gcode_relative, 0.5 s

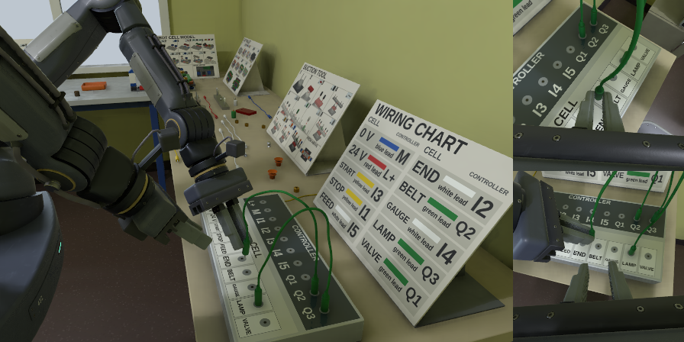R 420 -98 938, 63 20 -75, 30 -95 0, 26. L 499 -48 879, 29 -54 -79, -87 -49 2, 11. Base. Camera 385 -582 1267, 23 88 -42, 97 -26 0

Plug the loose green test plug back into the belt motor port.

T2 G91 G1 X-1.4 Y-10.1 Z-7.6 A-4.8 B-4.0 C-1.0 S0.0
